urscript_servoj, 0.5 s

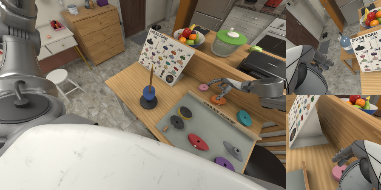R joints 69 78 -109 93 -11 17 125, 608 -321 115, -16 38 -91, 93 37 -1, 99, tips 9 -6 134, 25 109 136, 7 109 136, -11 44 71. L joints 60 69 -8 120 77 -113 50, 570 361 525, 0 0 -100, -100 0 0, 104, tips 9 10 133, 25 -112 135, 7 -113 135, -11 -113 131. Torso joints 813. Base. Camera 121 21 656, 49 16 -86, 31 -95 0
servoj([1.2073, 1.3560, -1.9014, 1.6274, -0.1911, 0.2883, 2.1824]) # right
rq_move(12) # right
set_thumb([0.009, -0.006, 0.134]) # right
set_index([0.025, 0.109, 0.136]) # right
set_middle([0.007, 0.109, 0.136]) # right
set_ring([-0.011, 0.044, 0.071]) # right
servoj([1.0416, 1.2048, -0.1403, 2.1007, 1.3456, -1.9675, 0.8654]) # left
rq_move(0) # left
set_thumb([0.009, 0.010, 0.133]) # left
set_index([0.025, -0.112, 0.135]) # left
set_middle([0.007, -0.113, 0.135]) # left
set_ring([-0.011, -0.113, 0.131]) # left
set_torso([0.813])
set_base([0.000, 0.000, 0.0000])

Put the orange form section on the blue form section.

servoj([1.0450, 1.4341, -1.7857, 1.5889, -0.0733, 0.1764, 2.1675]) # right
rq_move(11) # right
set_ring([-0.011, 0.043, 0.070]) # right
servoj([1.0420, 1.2044, -0.1420, 2.0993, 1.3440, -1.9672, 0.8641]) # left
